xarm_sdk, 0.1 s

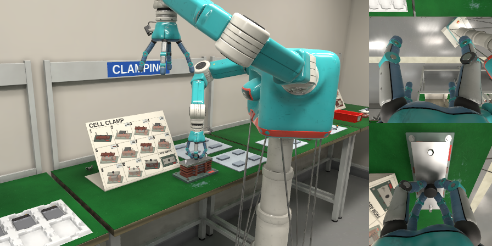R 346 -147 93, 0 1 -100, 1 100 1, 24, tips 0 -20 123, 20 0 123, 0 18 123, -18 0 123. L 427 335 537, 0 0 -100, 0 -100 0, 126, tips 0 73 123, 73 0 123, 0 -73 123, -73 0 123. Base. Camera 313 1237 614, 6 -97 -25, -100 -7 2
right.set_servo_cartesian([346.3, -146.5, 93.3, 179.7, -0.1, 179.6])
right.set_gripper_position(164)
right.move_thumb(0.0, -19.8, 123.3)
right.move_index(19.7, 0.0, 123.2)
right.move_middle(0.0, 17.9, 123.4)
right.move_ring(-17.5, 0.0, 123.4)
left.set_servo_cartesian([427.4, 335.2, 536.7, 180.0, 0.1, 0.0])
left.set_gripper_position(850)
left.move_thumb(0.0, 72.7, 123.1)
left.move_index(72.8, 0.0, 123.1)
left.move_middle(0.0, -72.8, 123.1)
left.move_ring(-72.8, 0.0, 123.1)
base.move(0.0, 0.0, 0.0)

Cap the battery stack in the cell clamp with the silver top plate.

right.set_servo_cartesian([346.3, -146.8, 93.0, 179.7, -0.1, 179.6])
right.set_gripper_position(35)
right.move_thumb(0.0, -6.7, 117.1)
right.move_index(1.6, 0.0, 114.4)
right.move_middle(0.0, -1.1, 114.0)
right.move_ring(-1.0, 0.0, 114.2)
left.set_servo_cartesian([427.5, 335.1, 536.8, 180.0, 0.0, 0.0])
base.move(-0.1, 0.0, 0.0)
